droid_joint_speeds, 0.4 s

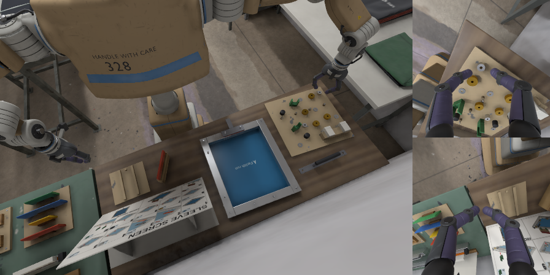R joints 93 55 -98 138 -85 -4 94, 260 -310 162, 0 0 -100, 20 98 0, 4, tips 0 -11 146, 0 10 146. L joints 84 96 -129 65 -48 18 -71, 107 717 47, 0 0 -100, 73 69 0, 34, tips 0 26 146, 0 -25 147. Torso joints 631. Base. Camera 582 132 836, -42 2 -91, 20 98 -7

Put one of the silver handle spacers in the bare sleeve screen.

[0.00, 0.00, 0.00, 0.00, 0.00, 0.00, 0.00, 0.96, 0.000, 0.000, 0.000, 0.000, 0.000, 0.000, -0.12, -0.14, -0.29, -0.04, 0.41, 0.14, 0.25, 0.84, 0.000, -0.020, 0.000, 0.000, 0.023, 0.000, 0.000, 0.000, 0.000, 0.000]
